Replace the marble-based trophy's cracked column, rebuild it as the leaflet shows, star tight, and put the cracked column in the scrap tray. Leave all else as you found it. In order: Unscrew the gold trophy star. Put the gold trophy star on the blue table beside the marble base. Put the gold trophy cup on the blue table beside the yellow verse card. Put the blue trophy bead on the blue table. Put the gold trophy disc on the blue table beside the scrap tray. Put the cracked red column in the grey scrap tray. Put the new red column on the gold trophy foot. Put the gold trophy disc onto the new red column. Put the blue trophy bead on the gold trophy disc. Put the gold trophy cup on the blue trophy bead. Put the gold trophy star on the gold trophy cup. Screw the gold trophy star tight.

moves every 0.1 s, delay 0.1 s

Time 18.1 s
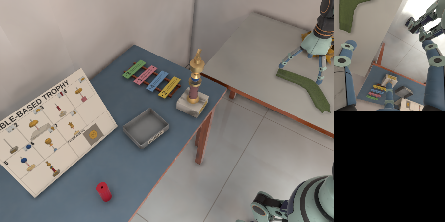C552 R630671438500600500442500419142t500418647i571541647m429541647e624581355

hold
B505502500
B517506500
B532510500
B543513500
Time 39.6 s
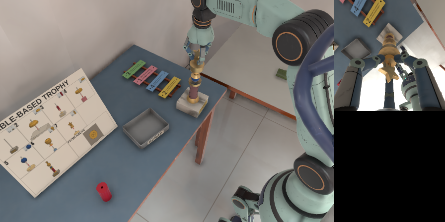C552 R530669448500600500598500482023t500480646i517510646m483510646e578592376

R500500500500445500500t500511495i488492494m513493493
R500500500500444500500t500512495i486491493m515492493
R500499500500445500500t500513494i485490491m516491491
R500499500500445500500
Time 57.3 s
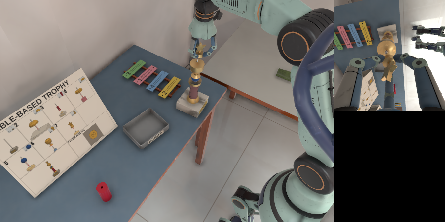C552 R531659444500600501525501403022t500480647i517509646m485509645e580589372

R503499452499526500500
R500517455500527499500
R496532465499527499500
R492543475499527500500
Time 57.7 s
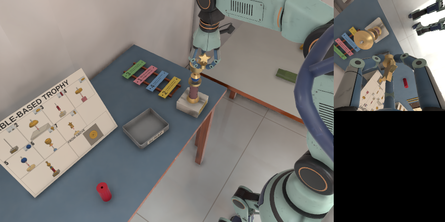C552 R532660422500600501482501402022t500480647i517509646m485509645e588581357

R491549485499526500500
R491551491500526500500
R490552496500526501500
R489552499500526501500
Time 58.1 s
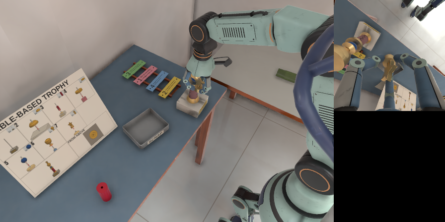C552 R528682416501600500445501417022t500480647i517509646m485509645e582584361

R489552502500526500500
R490551505500526500500m512492494
R490551507500526501500
R490552508501527501500
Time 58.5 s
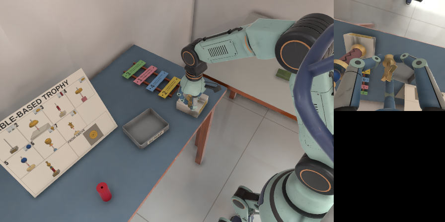C552 R524705417501600500417500445022t500480647i517509646m485509646e572592370

R492552507501526500500
R494550505500525500500
R497545503500521501500
R500536501501514501500
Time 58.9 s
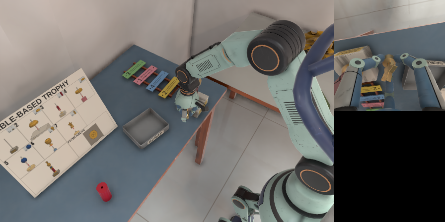C552 R520728420501600499402501481022t500480647i517509646m484509646e562603379

R501524500501507501500
R500515499t500510495i488492493m509493495
R500508499t500503499i496497498m503498499
R500503500500500500500t500499500i501501500m499501500
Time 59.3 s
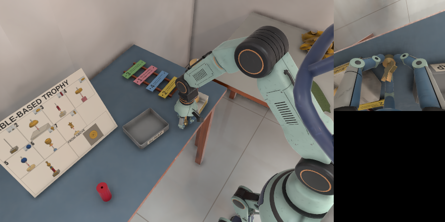C552 R520738420500600500400500490022t500480646i517509646m484509646e559607382

Rt500497500i503502500m497502500
R500500500t500495500i504502500m496503500
Rt500484500i514508500m485509500
Rt500487500i512507500m487507501
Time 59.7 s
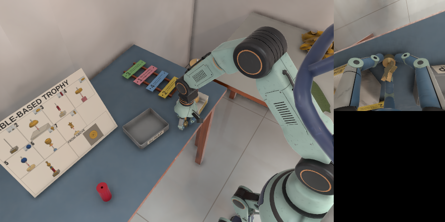C552 R520738420500600500400500490031t500475647i520511646m481511646e559607382

hold
Rt500498500m496502500
hold
R500495500
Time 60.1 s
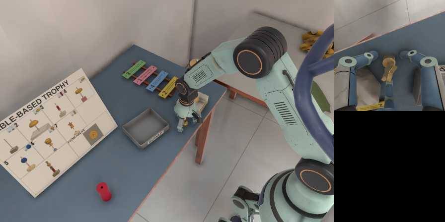C552 R520738420500600500400500490056t500464647i531517646m469517647e559607382

R500487500
R500474500
R499459500500502500500
R498449499500505500500t500489500i510506500m490506500
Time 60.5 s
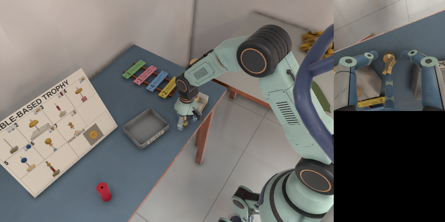C552 R520730420500600500400500491056t500464647i531518646m469518646e563601378

R496447497500509500500t500488500
R494447495500513499500
R492446493499514499500
R492446493499513500500
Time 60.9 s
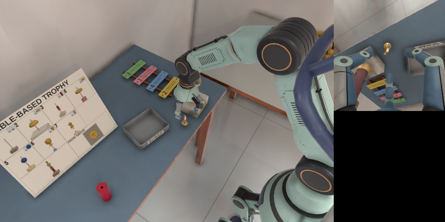C552 R518706418500600501400500506077t500453647i540523646m460523646e571592369

R493446494500513500500i501501500m499501500
R495446497500514500500
R497446503499514500500
R501449513499514499500
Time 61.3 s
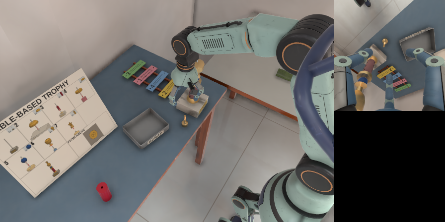C552 R516682416500600501404499527079t500452647i541524646m459524646e577586363

R507453523500514499500
R514462533500513500500
R520474541500513500500
R523487546500514500500
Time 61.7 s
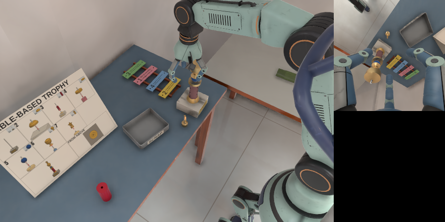C552 R520663427500600500411500546080t500452647i541524646m459524646e579587366

R524500547500513500500
R521507539500511499500
R513509525500508499500
R507508514501504500500
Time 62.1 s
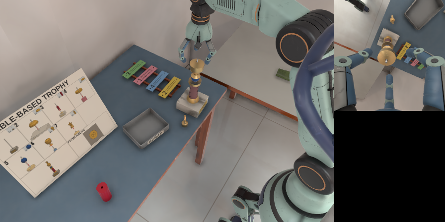C552 R529663445500600499421501561080t500452647i541524646m459524646e578591375

hold
hold
hold
hold
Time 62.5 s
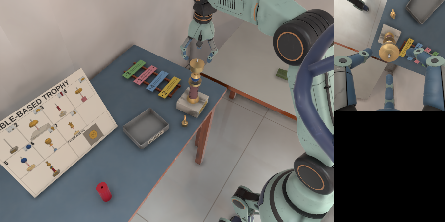C552 R530664448500600500422500563080t500452647i541524646m459524646e578592376

hold
R500501500
hold
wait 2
R500506500t500505500i496497500m504497500
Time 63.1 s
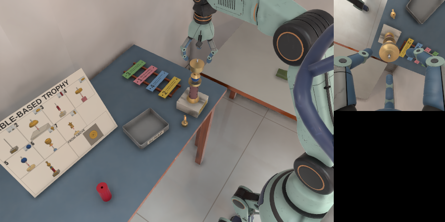C552 R530664448500600500422500563080t500452647i541524646m459524646e578592376

R500514500
R500521500t500505500m504497500
R500524499t500510500i491495500m509495500
R500520499t500512500i490494500m510494500
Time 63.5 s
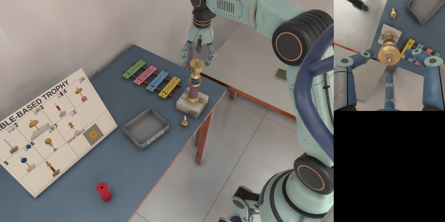C552 R530670448500600500422500563071t500456647i538522646m462521646e578592376

R500514500t500505499i496498500m504498500
R500508500t500505499i494497499m506497499
R500504500t500508497i490494497m511494497
Rt500512497i485492495m515492495
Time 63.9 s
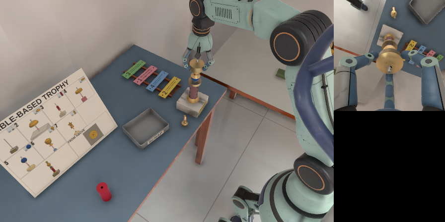C552 R530677447500600500422500563055t500465646i531518646m469517646e577593377

hold
hold
R500495500
R500487500
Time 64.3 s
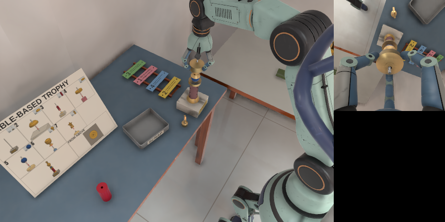C552 R530676447500600500422500563052t500467646i530517646m470517646e577593377

R500475500
R499465501
R499459501
R500459500
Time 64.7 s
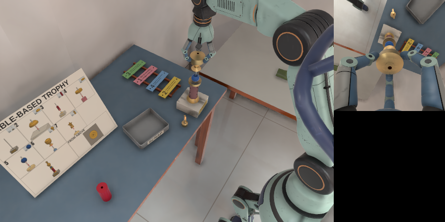C552 R530664448500600500422500563052t500467646i530517646m470517646e578592376

R500468500
R500481500
R500491500
hold
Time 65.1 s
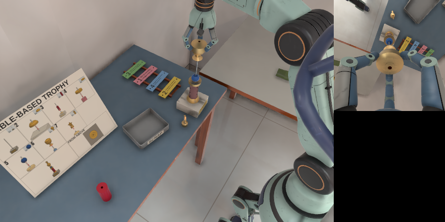C552 R530652447500600500422500563052t500467646i530517646m470517646e579591375

hold
hold
R493500502
R484501504
R471506505
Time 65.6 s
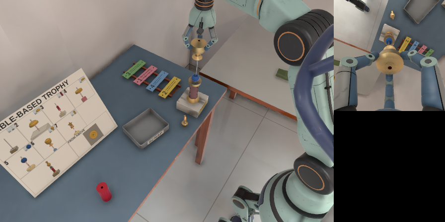C552 R528652448500600500422500563052t500467646i530517646m470517646e577593377

R462513505
R460523503
R462531501
R468538498
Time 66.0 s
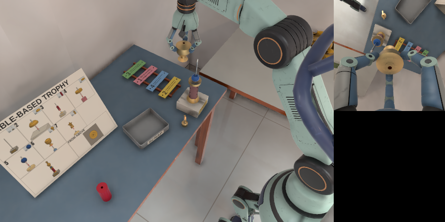C552 R512660450501600500422501563052t500467646i530517646m470517646e566603384

R474543495
R480546494
R485548494
R490550492
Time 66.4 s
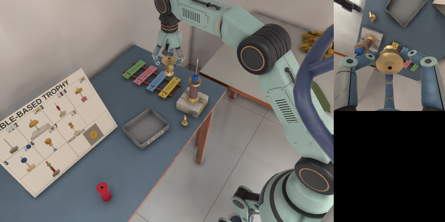C552 R501679448501600500422501563052t500467646i530517646m470517646e560609385

R494549491
R497549492
R499549493
R500549493500501500500
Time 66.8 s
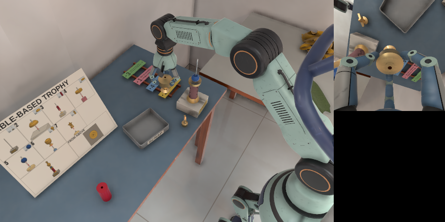C552 R499701444500600500422500563052t500467646i530517646m470517646e557613386

R501548494
R501541497
R501534499
R501523499
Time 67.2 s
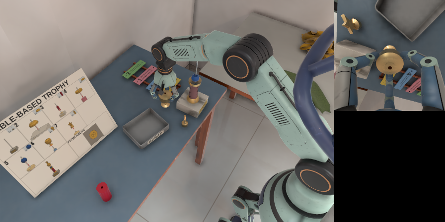C552 R499721442501600500423501564052t500467646i530517646m470517646e553619389

R500513499t500508498i489495497m510494497
R500506499t500503499i496498499m504498499
R500503500t500499500i501501500m499501500
Rt500497500i503502500m497502500
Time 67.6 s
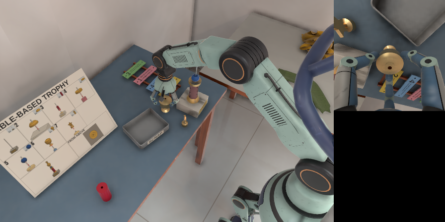C552 R499727442501600500423500564053t500467646i531517646m469517646e553620389

Rt500495500i504502500m496503500
Rt500485500i512507500m488507500
Rt500487500i509505500m491505500
Rt500491500
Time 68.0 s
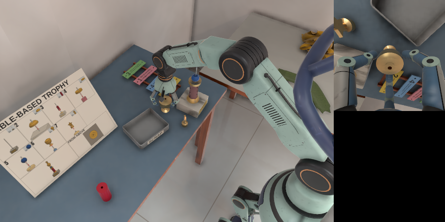C552 R499727442501600500423500564071t500457646i538521646m462522646e553620389

Rt500498500
R500496500
R500489500
R501478497501497501500t500511500i491495500m509495500
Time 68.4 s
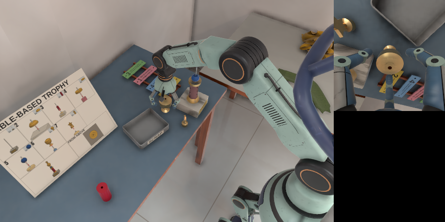C552 R499725442501600500423500564080t500452646i541524646m459524646e553619389

R503465491502493503500t500512500i490494500m510494500
R507455485503489504500t500511500i490495500m510494500
R511452482503485505500t500503499i495498499m505497499
R514452484503483506500t500502500i498499500m502499500
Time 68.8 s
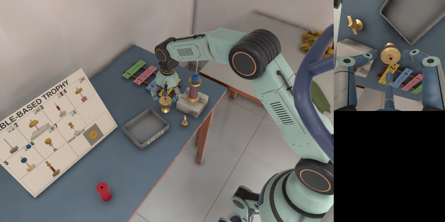C552 R501709437495600504415494553058t500463646i532518646m468518646e561604380

R517450488503483506500t500503499i496498499m504498499
R520451492502483506500t500501501i499499501m501500501
R522451496501483507500t500503500i496498500m504498500
R525454501501483507500t500499501i501500501m499501501
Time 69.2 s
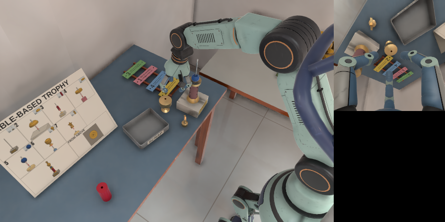C552 R509687432484598505406483529053t500465646i530517646m470517646e575590370

R528456508501483506500
R532462516501483506500t500499500
R536473524500483507500
R537490528499483507500
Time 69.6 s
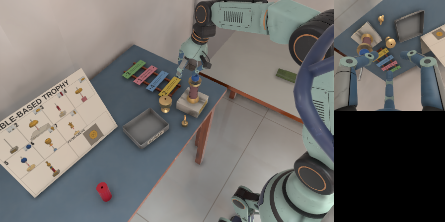C552 R522669437472596502404472503054t500465647i530517647m470518647e585585367

R535511530499482507500
R529529527499483507500
R521541519499484507500
R513540510499486506500
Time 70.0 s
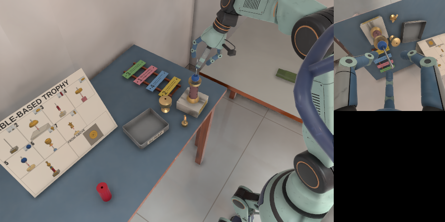C552 R536676449462592491410461480054t500465646i530517647m470518647e587590379

R506530504499490504500
R501517500500494502500
R500507499
hold
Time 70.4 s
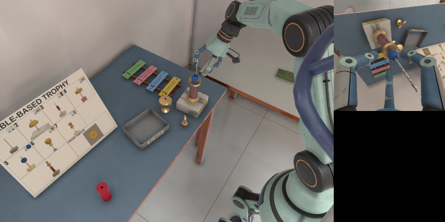C552 R538687450459590485416456468054t500465646i530517647m470518647e586594385

hold
R497504500t500503500i497499500m503498500
R495509499i495498499m505497499
R492515498i498499500m502498500
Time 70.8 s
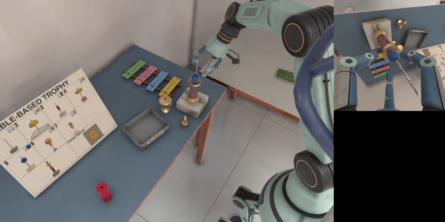C552 R537689450459590485416456468052t500466646i529517647m471517647e586594385

R490518496t500503499i496497499m504497499
R491515497t500504500i497498500m503498500
R495509498t500510500i496498500m504498500
R497505499t500506501i497498501m504498501
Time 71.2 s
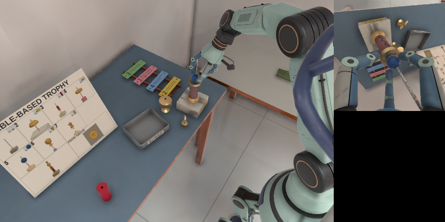C552 R533695449459590485416456468042t500471646i525514646m475514646e584596387

R498502499t500504500i496498500m504498500
Ri499500500m501500500
Rt500504498i496498498m504498498
Rt500506498i493497497m507497497
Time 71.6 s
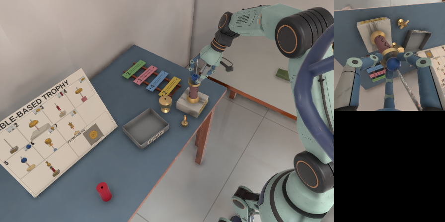C552 R533696449459590485416456468037t500475647i524513647m477513647e583596387

Rt500506498
Rt500506498
hold
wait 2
R499495499
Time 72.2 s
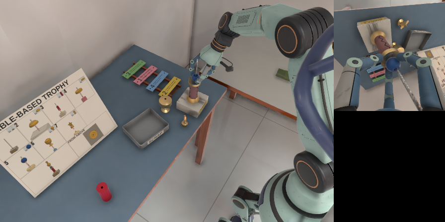C552 R533696449459590485416456468034t500476646i523512646m477512646e583596387

R499488499500500499500
R498483499502500493500
R497482499505500486500m507499498
R498482500506500483500t500501500i494498498m507498498
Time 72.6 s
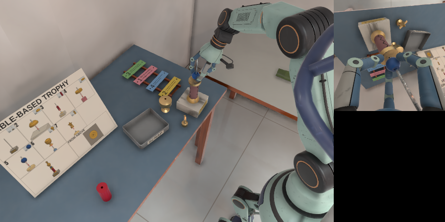C552 R533691448466593487413464467031t500481645i523512646m477511646e582594383

R498481500506500483500
R497482500506500483500
R497482499507500483500
R498483499506500486500
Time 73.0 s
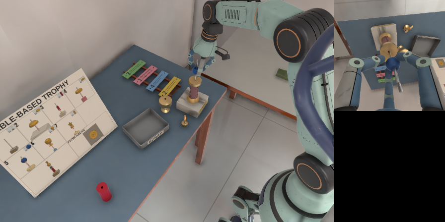C552 R533683449491600496407490465030t500481645i523511646m478511646e578593379

R499485500504500490500
R500488500
R500489500500500500500
R500489500499500502500
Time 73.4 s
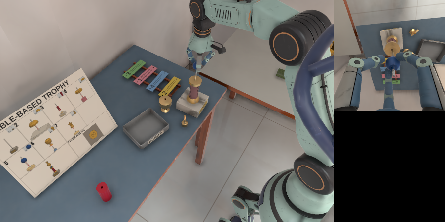C552 R532676449503600502406503465030t500481645i523511646m478510646e577593377

R500488500499500502500
R501483501499500502500m506499498
R501477501
R500477500
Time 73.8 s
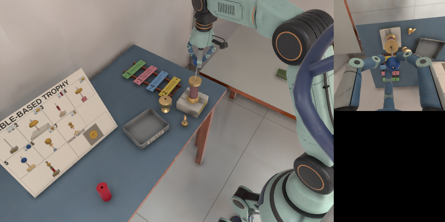C552 R533670449500600500406500465030t500481645i523511646m478510646e579592376

R500481500
R500489500
hold
hold
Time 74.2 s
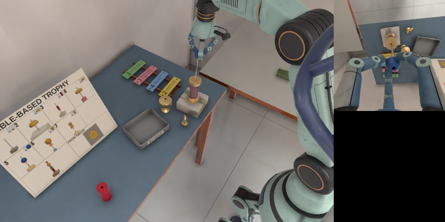C552 R533663449500600500406500465030t500481645i523511646m478510646e579591376

hold
R506501506500499500500
R514503513500498500500
R523511521500497500500
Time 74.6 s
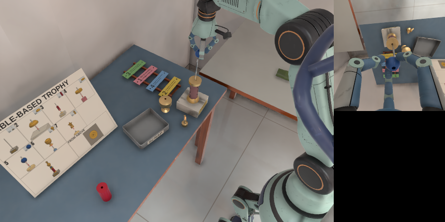C552 R535663451500600500407500464030t500481645i523511646m478510646e580592377

R529520528500496500500
R528531528500495500500
R524541525500495500500
R517547519501495499500
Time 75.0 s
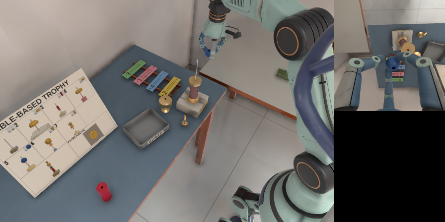C552 R547677463500600499410499457030t500481645i523511646m478510646e582596386

R512550515501495499500
R509553513501495500500
R507553512501495500500
R506554510500495500500
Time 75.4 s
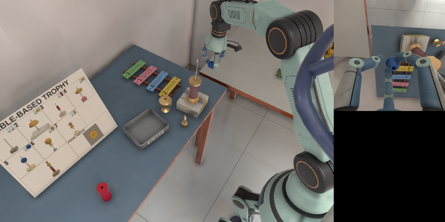C552 R552700469500600500413500450030t500481645i523511646m478510646e580604394

R505555508501495500500
R504555506501496500500
R503553503501496500500
R501546502501496500500
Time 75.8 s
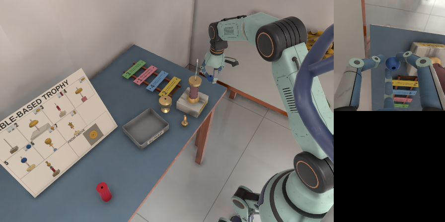C552 R553724472500600500417500444030t500481645i523511646m478510646e578615403

R500539501500497500500
R501527500
R501515500
R500508499t500496501i497501499m503501499
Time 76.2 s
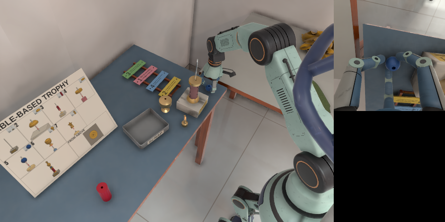C552 R554737472501600500419500442030t500481645i523511646m478510646e576621407

Rt500489501i503504500m497505500
Rt500485502i507506501m492507501
Rt500488501i507506501m492507501
hold
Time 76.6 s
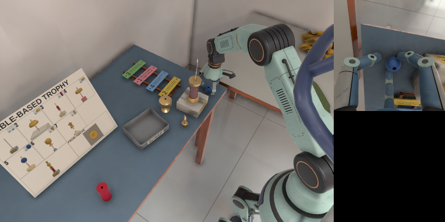C552 R554737472500600500419500442048t500468647i528516646m472516646e576622407

Ri502502500
R500499500
R501492500
R501483500500500501500t500494500i505503500m495503500
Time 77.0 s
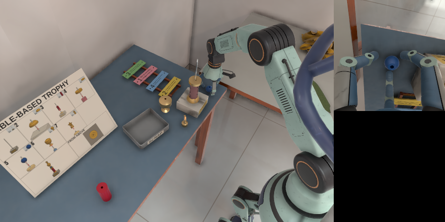C552 R554736472500600500419500442054t500465647i530517646m470518647e576621407

R500468499498502503500t500489500i510506500m491505500
R500456498496504506500m491505500
R502449498495506508500
R502448496495507508500
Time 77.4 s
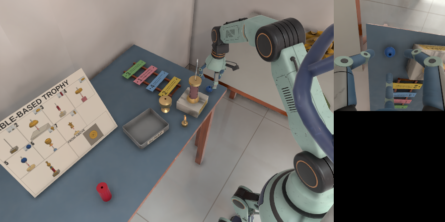C552 R554718471492600496416491447074t500455647i539523646m461522647e581612402

R499448492494506509500t500499500
R494450487494506509500
R487457480495506509500
R480465473495507509500
